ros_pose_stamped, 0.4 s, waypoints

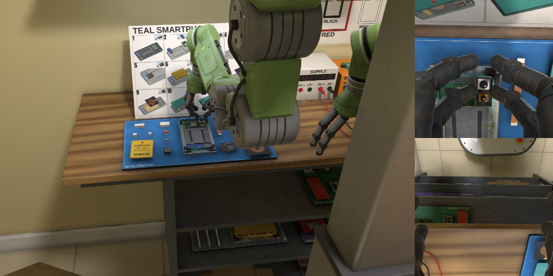R 237 -81 139, 0 0 -100, 0 100 0, 126, tips 18 -74 147, 18 74 147, -18 74 147, -18 -74 147. L 590 218 54, 18 -1 -98, -4 -100 0, 11, tips 18 13 146, 18 -13 146, -18 -14 147, -18 14 146. Camera -478 404 691, 81 -16 -56, -18 -98 2
right_pose: {position: {x: 0.2374, y: -0.0806, z: 0.1387}, orientation: {x: 0.000, y: -1.000, z: 0.000, w: 0.001}}
right_gripper: {position: 0.1261}
right_thumb: {thumb_x: 0.0184, thumb_y: -0.0738, thumb_z: 0.1467}
right_index: {index_x: 0.0184, index_y: 0.0737, index_z: 0.1467}
right_middle: {middle_x: -0.0184, middle_y: 0.0737, middle_z: 0.1467}
right_ring: {ring_x: -0.0184, ring_y: -0.0737, ring_z: 0.1467}
left_pose: {position: {x: 0.5897, y: 0.2178, z: 0.0540}, orientation: {x: 0.996, y: -0.022, z: 0.091, w: 0.001}}
left_gripper: {position: 0.0105}
left_thumb: {thumb_x: 0.0184, thumb_y: 0.0133, thumb_z: 0.1465}
left_index: {index_x: 0.0184, index_y: -0.0132, index_z: 0.1465}
left_middle: {middle_x: -0.0184, middle_y: -0.0139, middle_z: 0.1466}
left_ring: {ring_x: -0.0184, ring_y: 0.0138, ring_z: 0.1463}

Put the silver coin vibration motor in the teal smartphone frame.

right_pose: {position: {x: 0.2375, y: -0.0808, z: 0.1387}, orientation: {x: 0.000, y: -1.000, z: 0.000, w: 0.000}}
left_pose: {position: {x: 0.5881, y: 0.2192, z: 0.0611}, orientation: {x: 0.996, y: -0.022, z: 0.091, w: 0.001}}
left_gripper: {position: 0.0000}
left_thumb: {thumb_x: 0.0184, thumb_y: 0.0063, thumb_z: 0.1435}
left_index: {index_x: 0.0184, index_y: -0.0032, index_z: 0.1425}
left_middle: {middle_x: -0.0184, middle_y: -0.0039, middle_z: 0.1426}
left_ring: {ring_x: -0.0184, ring_y: 0.0048, ring_z: 0.1423}
